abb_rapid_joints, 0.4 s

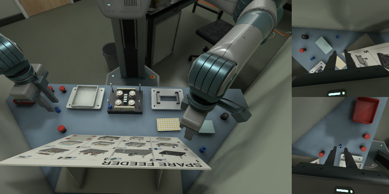R joints 99 42 -109 100 -86 76 -34, 619 -251 59, 0 0 -100, -100 -1 0, 32. L joints 94 34 -94 76 -94 90 -81, 741 280 112, 7 11 -99, 84 -54 0, 32. Torso joints 638. Base. Camera 921 121 578, -56 1 -83, -1 100 2
T_ROB_R: MoveAbsJ [99.1,42.5,-108.6,100.3,-85.7,76.4,-34.3], vmax, fine, tool0;
T_ROB_R: g_MoveTo 31.9;
T_ROB_L: MoveAbsJ [93.8,33.8,-94.1,75.6,-94.0,89.8,-81.0], vmax, fine, tool0;
T_ROB_L: g_MoveTo 31.9;
Set_torso [638.0];
Set_base [0.0,0.0,0.0];

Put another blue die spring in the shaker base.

T_ROB_L: MoveAbsJ [90.1,35.6,-95.2,68.1,-97.2,84.3,-94.0], vmax, fine, tool0;
